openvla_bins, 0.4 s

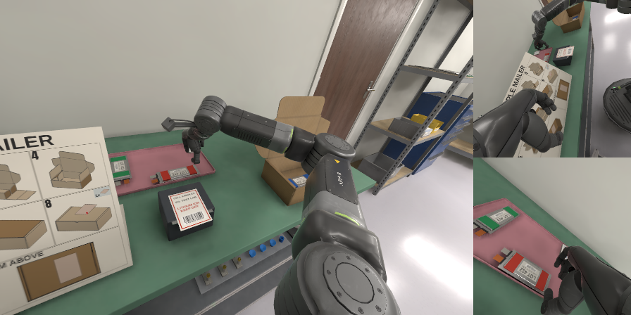R -157 0 654, -14 83 54, -50 -53 68, 28, tips 15 17 108, 16 77 109, 6 43 73, -10 40 65, -21 39 59. L -364 106 104, -19 90 40, -27 34 -90, 41, tips 15 -19 124, 24 -75 125, 7 -75 125, -10 -40 66, -21 -39 59. Base. Head -58 28. Camera 460, 14 -82 -55

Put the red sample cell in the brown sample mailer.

119 126 132 128 127 126 80 128 128 128 128 128 128 128 128 128 128 128 128 128 128 128 128 128 128 128 128 128 110 128 128 128 128 128 128 128 128 128 128 128 128 128 128 128 128 128 128 128 128
